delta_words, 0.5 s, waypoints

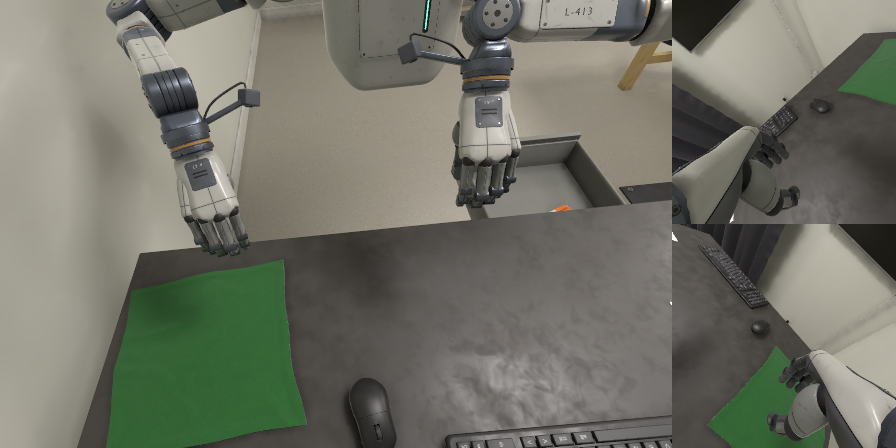R -197 455 350, 0 100 0, 36 0 -93, 42, tips 15 18 124, 21 75 125, 4 76 125, -12 76 122, -28 78 109. L 162 413 386, 0 100 -1, 4 1 100, 40, tips 15 -20 124, 21 -75 125, 4 -75 125, -12 -76 122, -28 -76 109. Camera 790, -6 79 61, 100 8 0

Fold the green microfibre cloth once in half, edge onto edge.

R near 1 close 15t501515498i500490499m500494499r500497500l500497500 L right 0 tipaway 0 close 7t500499500i500504500m500503501r500503500l500500500
